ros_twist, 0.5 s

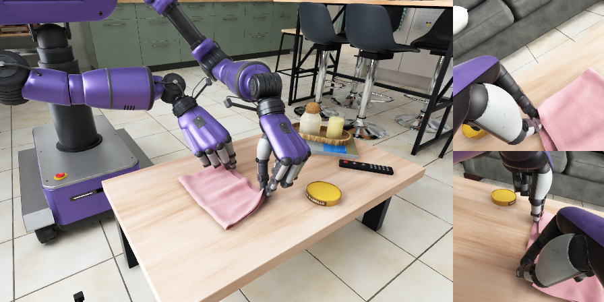R 681 421 36, 3 42 -91, 100 -9 -1, 0, tips 28 67 219, 29 93 220, 11 75 115, -17 71 103, -38 71 92. L 897 428 36, -1 -17 -99, -100 2 1, 0, tips 27 -57 217, 31 -83 218, 11 -79 110, -18 -74 98, -39 -73 89. Camera 1441 -99 584, -73 49 -48, 55 83 0

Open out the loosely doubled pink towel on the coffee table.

right_twist: {linear: {x: 0.000, y: 0.000, z: 0.052}, angular: {x: 0.00, y: 0.00, z: 0.00}}
right_gripper: {position: 0.000}
right_thumb: {thumb_x: 0.000, thumb_y: 0.002, thumb_z: 0.000}
right_index: {index_x: 0.000, index_y: -0.004, index_z: -0.001}
right_middle: {middle_x: -0.001, middle_y: 0.006, middle_z: -0.006}
right_ring: {ring_x: -0.001, ring_y: 0.007, ring_z: -0.005}
right_little: {little_x: -0.002, little_y: 0.004, little_z: -0.005}
left_twist: {linear: {x: 0.000, y: 0.001, z: 0.054}, angular: {x: 0.00, y: 0.00, z: 0.00}}
left_gripper: {position: 0.000}
left_thumb: {thumb_x: 0.000, thumb_y: 0.000, thumb_z: 0.000}
left_index: {index_x: 0.000, index_y: 0.000, index_z: 0.000}
left_middle: {middle_x: 0.000, middle_y: 0.000, middle_z: 0.000}
left_ring: {ring_x: 0.000, ring_y: 0.000, ring_z: 0.000}
left_little: {little_x: 0.000, little_y: 0.000, little_z: 0.000}
